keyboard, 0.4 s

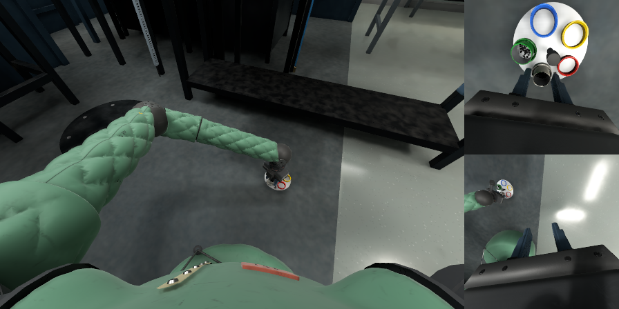R 512 212 335, -1 100 0, 100 1 -8, 41. L 196 787 448, 0 100 0, 64 0 -77, 41. Base. Head 0 52. Camera 827, 0 79 61, 100 0 0

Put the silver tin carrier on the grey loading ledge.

L> d12 r31 w8 q1
